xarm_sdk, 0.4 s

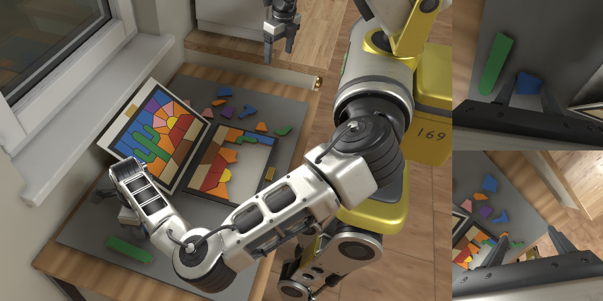R 300 -329 201, 0 0 -100, -50 -87 0, 81. L 481 267 30, 0 0 -100, 19 -98 0, 49. Base. Camera 132 637 839, 22 -63 -75, -94 -33 0
right.set_servo_cartesian([300.0, -329.0, 201.0, -179.9, 0.2, -30.1])
right.set_gripper_position(626)
left.set_servo_cartesian([481.2, 266.6, 30.1, 179.8, -0.1, 10.9])
left.set_gripper_position(378)
base.move(0.0, 0.0, 0.0)

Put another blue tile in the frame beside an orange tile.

right.set_servo_cartesian([299.9, -329.1, 201.2, -179.9, 0.2, -30.1])
left.set_servo_cartesian([467.8, 255.2, 59.6, 180.0, 0.2, 7.0])
left.set_gripper_position(357)
base.move(-0.1, 0.0, 0.0)
